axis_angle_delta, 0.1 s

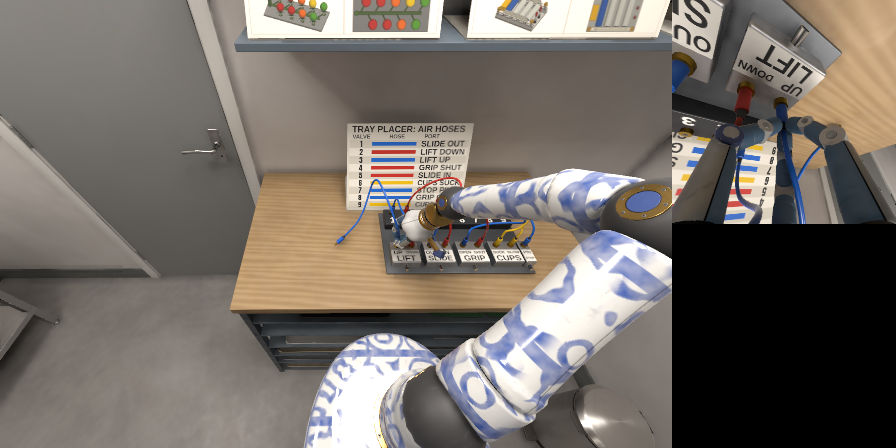R 510 -40 87, 32 28 -91, -10 96 26, 6, tips 0 -11 146, 9 6 147, -9 6 148. Base. Head 0 50. Camera 16 151 737, 64 0 -77, 0 -100 0

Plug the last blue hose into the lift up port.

position: 0.0 0.2 -0.5; rotation: 0.52 0.84 0.15 0.4; gripper: 0.3; thumb: 0.0 -0.1 0.1; index: 0.3 -0.7 -0.1; middle: 0.6 -0.5 -0.4
base: 0.0 0.0 0.0
